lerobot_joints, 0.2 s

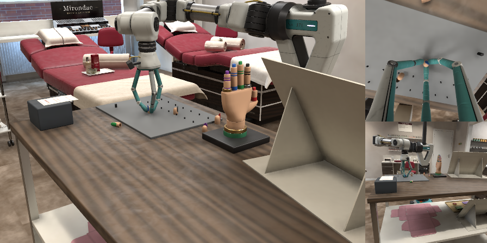R joints 114 70 -111 107 -85 85 -35, 478 -322 882, 0 0 -100, -32 -95 0, 12, tips 0 -13 198, 11 6 198, -9 6 198. Torso joints 278. Base. Camera 1196 757 1285, -59 -74 -33, -78 63 -2
{"j1.pos": 113.9, "j2.pos": 69.5, "j3.pos": -110.8, "j4.pos": 106.6, "j5.pos": -85.1, "j6.pos": 84.7, "j7.pos": -35.5, "grip.pos": 7, "thumb_x.pos": 0.0, "thumb_y.pos": -13.2, "thumb_z.pos": 197.9, "index_x.pos": 10.7, "index_y.pos": 6.3, "index_z.pos": 198.0, "middle_x.pos": -9.5, "middle_y.pos": 5.6, "middle_z.pos": 197.9, "t1.pos": 278.1, "forward.pos": 0.0, "left.pos": 0.0, "turn_left.pos": 0.0}

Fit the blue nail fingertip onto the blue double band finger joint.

{"j1.pos": 113.9, "j2.pos": 69.5, "j3.pos": -110.8, "j4.pos": 106.6, "j5.pos": -85.1, "j6.pos": 84.7, "j7.pos": -35.5, "grip.pos": 0, "thumb_x.pos": 0.0, "thumb_y.pos": -7.5, "thumb_z.pos": 196.1, "index_x.pos": 2.6, "index_y.pos": 0.5, "index_z.pos": 194.9, "middle_x.pos": -1.2, "middle_y.pos": 0.9, "middle_z.pos": 195.0, "t1.pos": 278.1, "forward.pos": 0.0, "left.pos": 0.1, "turn_left.pos": 0.0}
